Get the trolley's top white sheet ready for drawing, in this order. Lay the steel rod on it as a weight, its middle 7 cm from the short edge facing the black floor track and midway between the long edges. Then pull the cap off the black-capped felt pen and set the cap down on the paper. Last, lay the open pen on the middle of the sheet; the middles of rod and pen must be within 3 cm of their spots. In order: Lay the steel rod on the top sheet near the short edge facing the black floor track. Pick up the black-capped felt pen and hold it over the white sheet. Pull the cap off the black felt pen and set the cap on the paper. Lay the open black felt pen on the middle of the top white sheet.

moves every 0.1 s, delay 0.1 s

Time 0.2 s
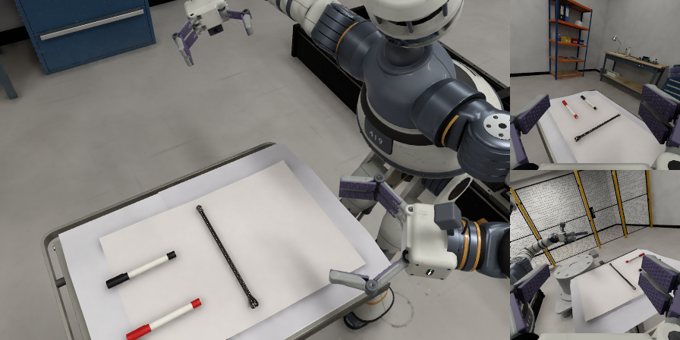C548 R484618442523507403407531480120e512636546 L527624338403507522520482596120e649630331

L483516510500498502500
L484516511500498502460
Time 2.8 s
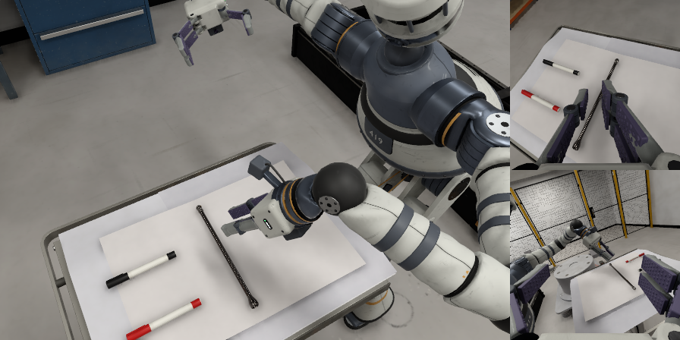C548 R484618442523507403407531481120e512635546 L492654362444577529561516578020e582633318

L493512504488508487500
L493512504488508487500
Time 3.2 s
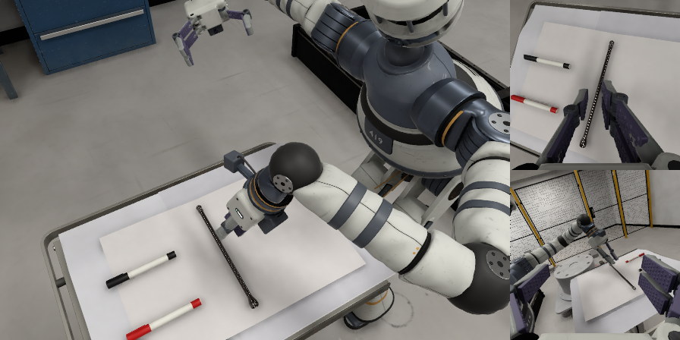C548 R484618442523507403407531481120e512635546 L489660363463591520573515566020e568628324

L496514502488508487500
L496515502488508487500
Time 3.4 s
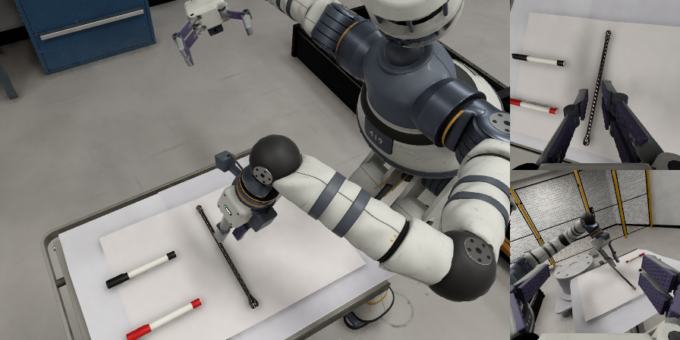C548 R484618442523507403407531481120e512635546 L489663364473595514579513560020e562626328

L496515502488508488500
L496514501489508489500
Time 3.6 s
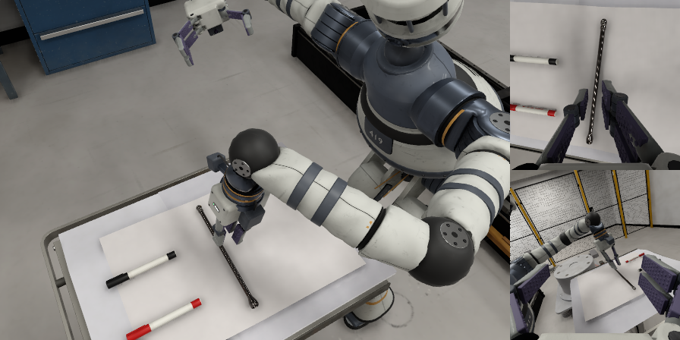C548 R484618442523507403407531481120e512635546 L488666364483598506584511554020e557625332

L497512501491506491500
L498508501493504494500
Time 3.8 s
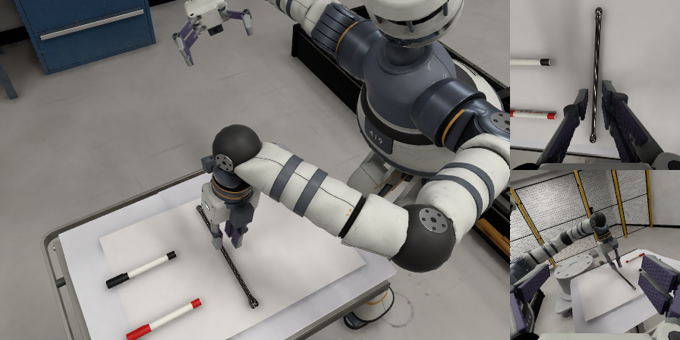C548 R484618442523507403407531481120e512635546 L487669364491600500587508549020e553624336

L499504501496503497500
L499501500498501499500
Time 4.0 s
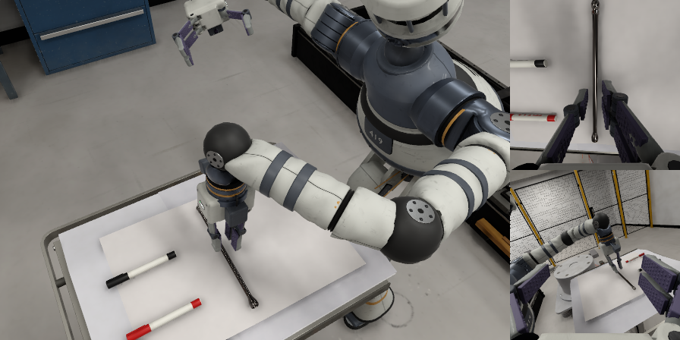C548 R484618442523507403407531480120e512635546 L487670365494600497588507546020e551624338

hold
L500500500
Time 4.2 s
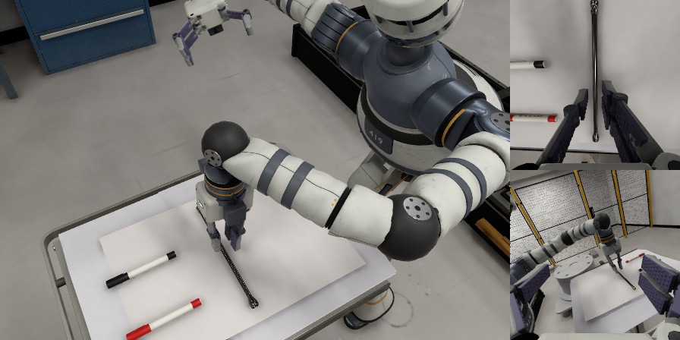C548 R484618442523507403407531480120e512635546 L487670365494600496588507547020e551624338

hold
L500502500
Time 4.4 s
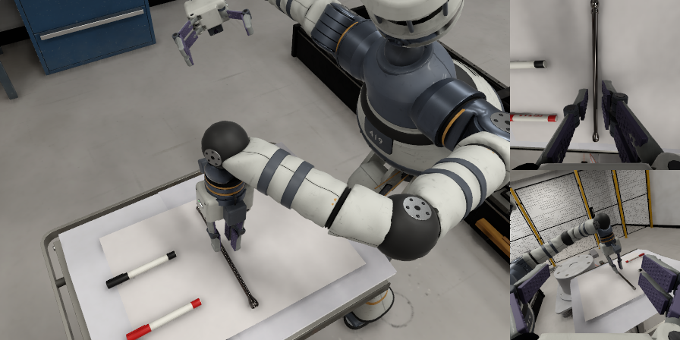C548 R484618442523507403407531480120e512635546 L487670365494600496588507547020e551624338

L500504499
L499505499
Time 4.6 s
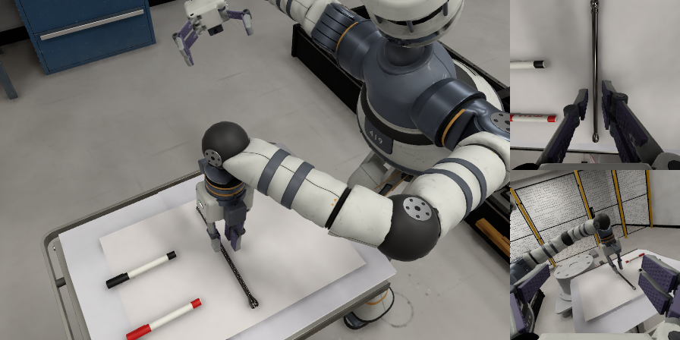C548 R484618442523507403407531480120e512635546 L487671364494600496588507547020e551624338

L499506500
L499506500
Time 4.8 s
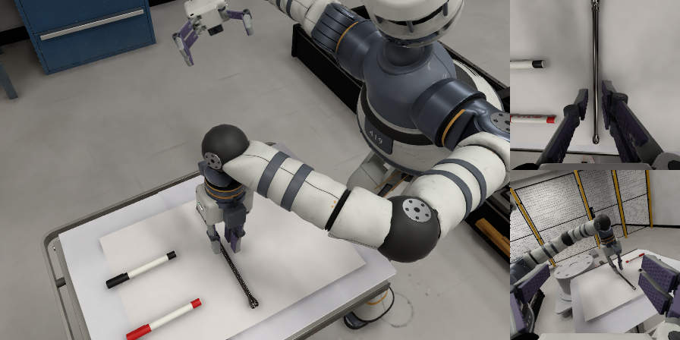C548 R484618442523507403407531480120e512635546 L487672364494600496588507547020e551625338

L499506500
L500505500
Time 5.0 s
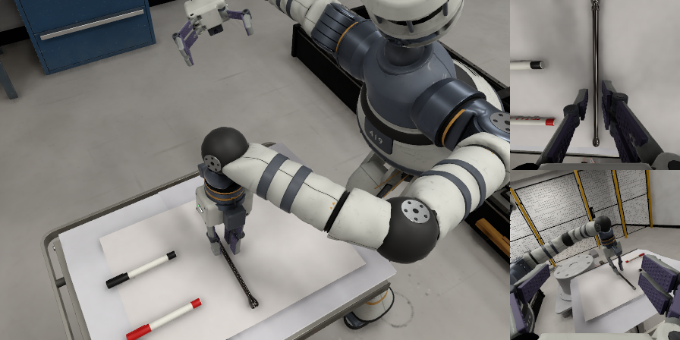C548 R484618442523507403407531480120e512635546 L486673364494600496588507547020e550625338

L500505500
L500506500
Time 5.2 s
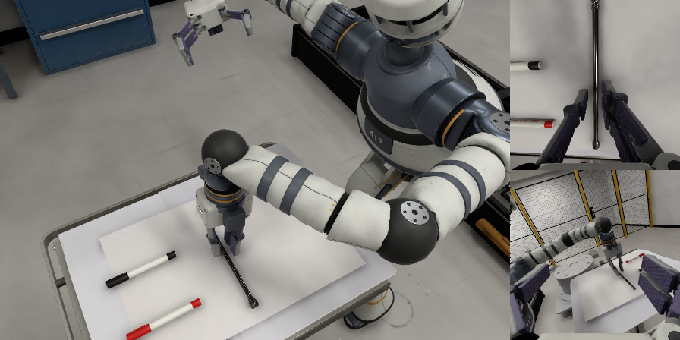C548 R484618442523507403407531480120e512635546 L486674364494600496588507547020e551626338

L500506500e500507499
L500504500
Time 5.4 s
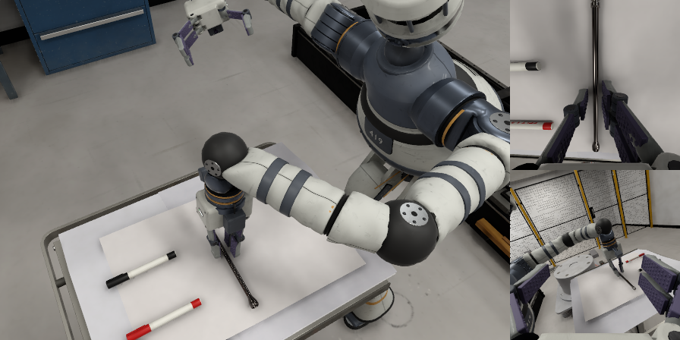C548 R484618442523507403407531480120e512636546 L486675364494600496588507547020e550627338

L500502500
L500502500
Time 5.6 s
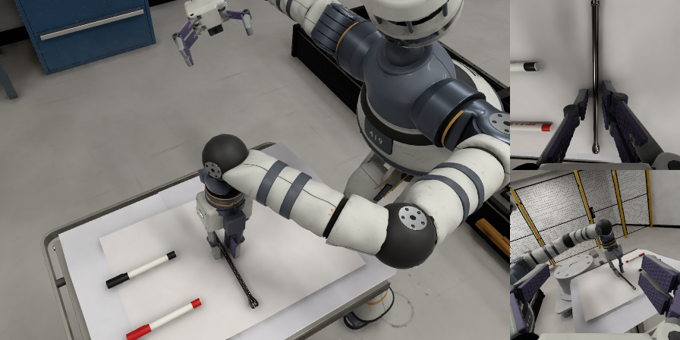C548 R484618442523507403407531480120e512636546 L486676364494600496588507547020e550628338

hold
L500501500
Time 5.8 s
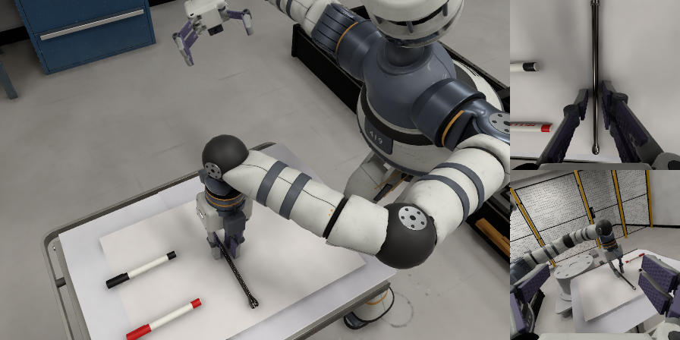C548 R484618442523507403407531480120e512636546 L486676364494600496588507547020e550628338

L500501500
hold
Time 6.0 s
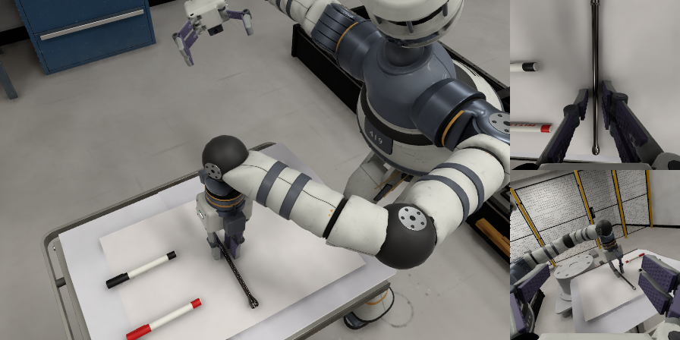C548 R484618442523507403407531480120e512636546 L486677364494600496588507547020e550628338

L500501500
L500500500
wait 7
L500501500
hold
L500500500
hold
hold
hold
hold
hold
L500500499502500498500
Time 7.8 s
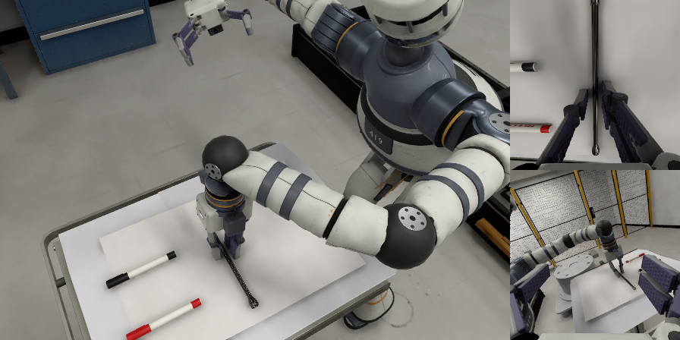C548 R484618442523507403407531480120e512636546 L486677364494600496588507547020e550628338

L500501499503499496486
hold
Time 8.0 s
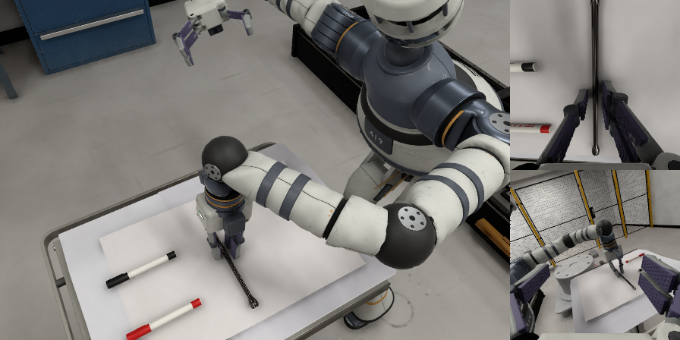C548 R484618442523507403407531480120e512636546 L486677364496600498588505547020e550628338

L500500500500500499500
hold
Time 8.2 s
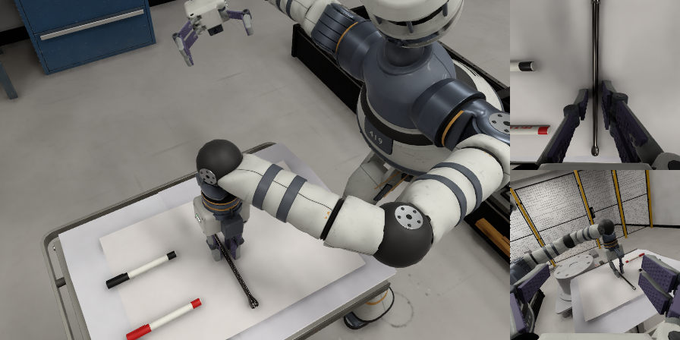C548 R484618442523507403407531480120e512636546 L486677364497600499588503547020e549628339

hold
hold
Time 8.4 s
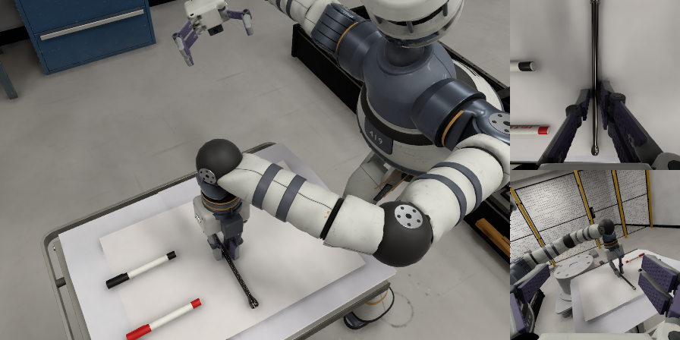C548 R484618442523507403407531480120e512636546 L486677364498600499588503547008e549628339

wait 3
L499499500
L499497500
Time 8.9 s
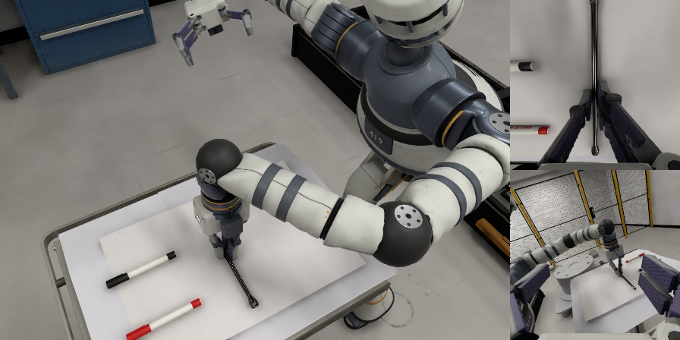C548 R484618442523507403407531480120e512636546 L486677364498600499588503547008e549628339

L500493500
L501490500
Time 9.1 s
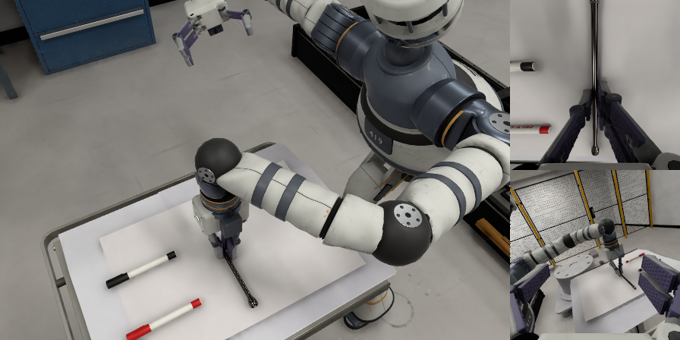C548 R484618442523507403407531480120e512636546 L486675364498600499588503547008e549627339

L500490500
L500491500
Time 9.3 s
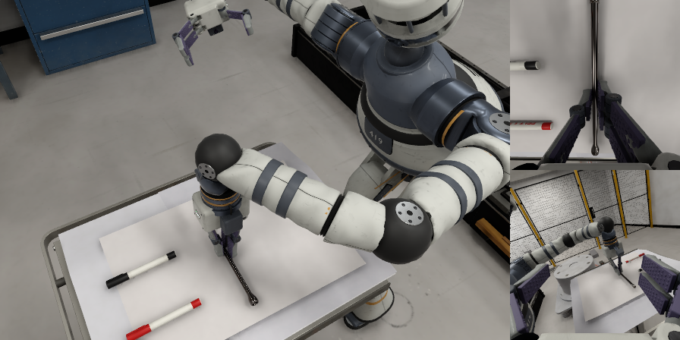C548 R484618442523507403407531480120e512636546 L486673364498600499588503547008e549626339

L500494500
hold
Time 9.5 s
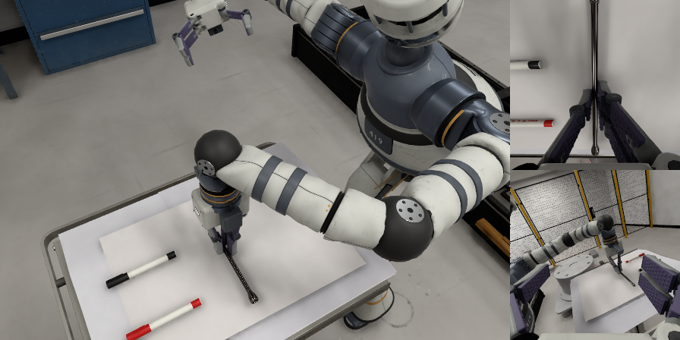C548 R484618442523507403407531480120e512636546 L486672364498600499588503547008e549626339

hold
hold
L508497504
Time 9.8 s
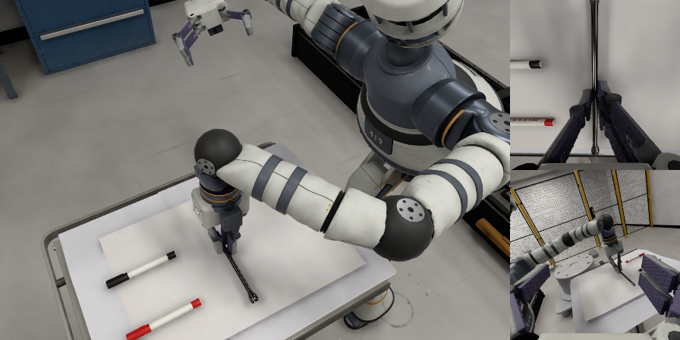C548 R484618442523507403407531480120e512636546 L486672364498600499588503547008e549626339

L516493510
L525492515
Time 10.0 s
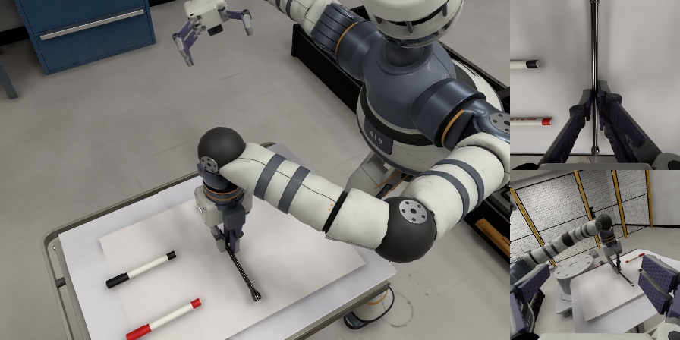C548 R484618442523507403407531480120e512636546 L490670366497600499588503547008e551625337

L532493518
L537496520e515490488
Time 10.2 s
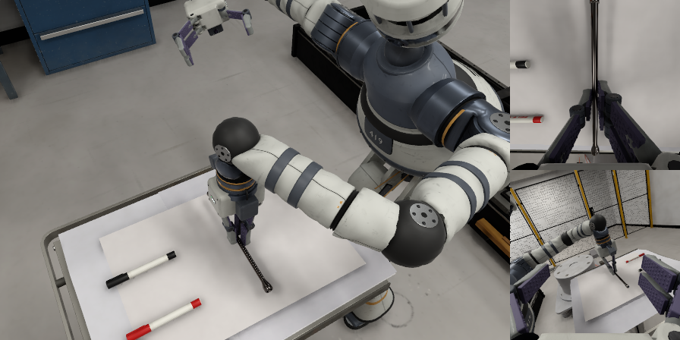C548 R483618442523507403407531480120e512636546 L496669370497600498588504547008e554624335

L540498521e515490489
L539500521e513493491
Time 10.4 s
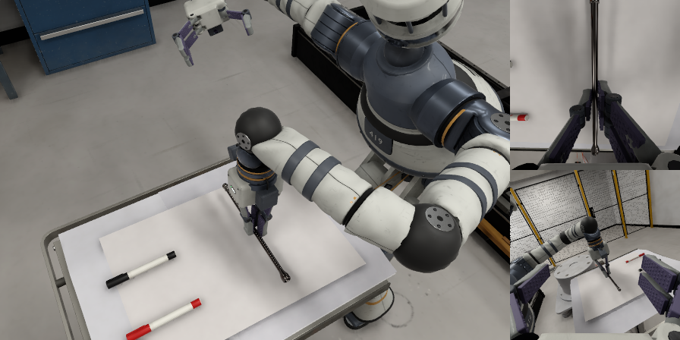C548 R484618442523507403407531480120e512636546 L505669374496600498588504547008e557622332

L537500520501499498500e509496494
L530503517
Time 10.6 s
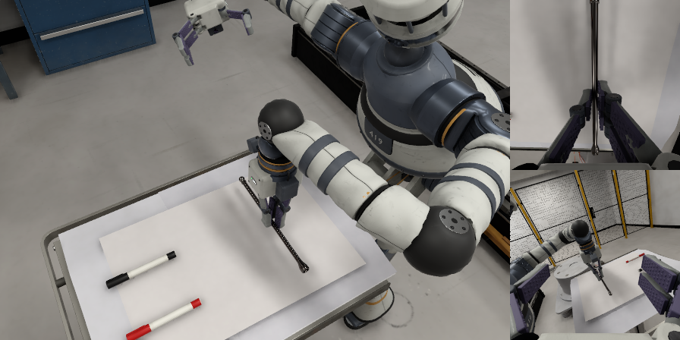C548 R484618442523507403407531480120e512636546 L512669379496600498588504548008e560621330

L522506512
L514508508
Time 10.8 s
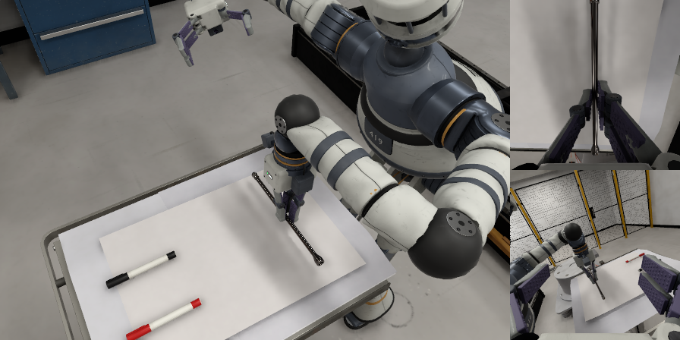C548 R484618442523507403407531480120e512636546 L517670381497600499588503548008e561621330

L508510504
L503511501
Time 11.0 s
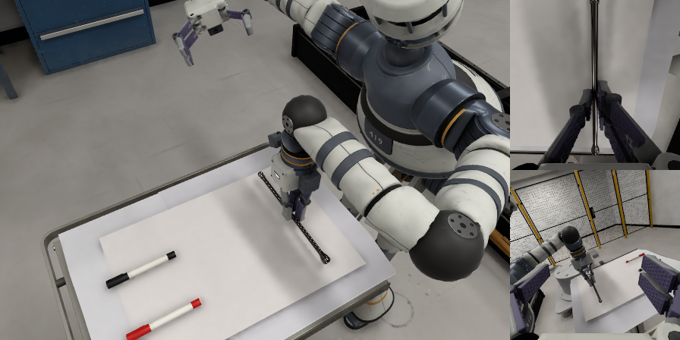C548 R484618442523507403407531480120e512636546 L519672382497600499588503548008e561622329

L500511500
hold
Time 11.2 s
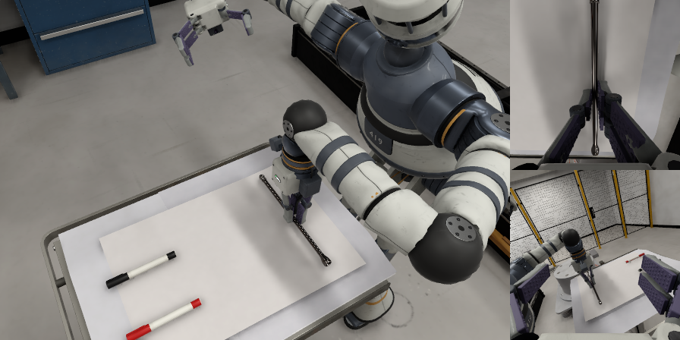C548 R484618442523507403407531480120e512636546 L519675382498600499588502548008e561623329

L500501500
hold
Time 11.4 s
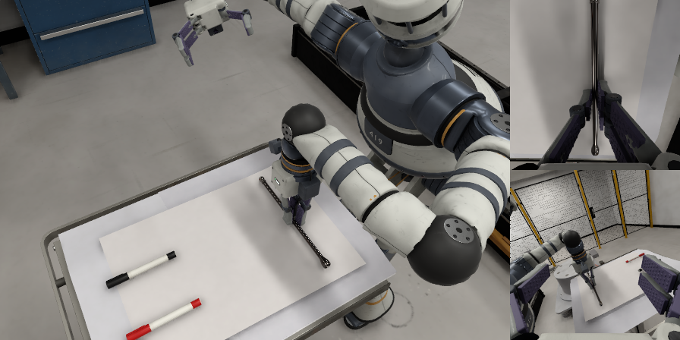C548 R484618442523507403407531480120e512636546 L519675382498600499588502548008e561623329

hold
L500500500
L500501500
hold
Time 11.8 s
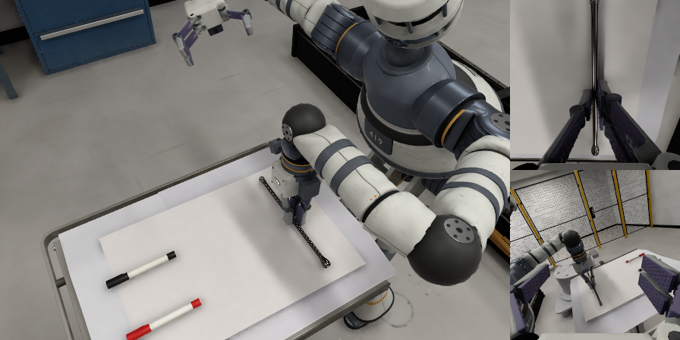C548 R484618442523507403407531480120e512636546 L519675382498600499588502548008e561623329

L500501500
hold
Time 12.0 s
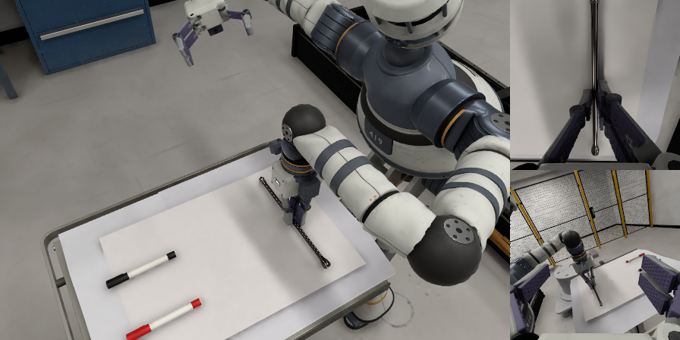C548 R484618442523507403407531480120e512636546 L519676382498600499588502548008e561624329

L500501500
hold
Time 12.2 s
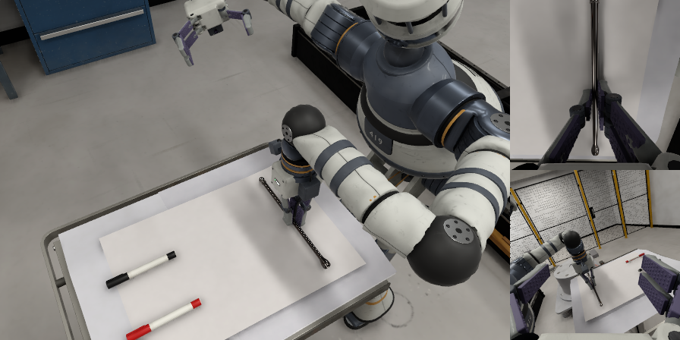C548 R484618442523507403407531480120e512636546 L519676382498600499588502548008e561624329

L500501500
hold
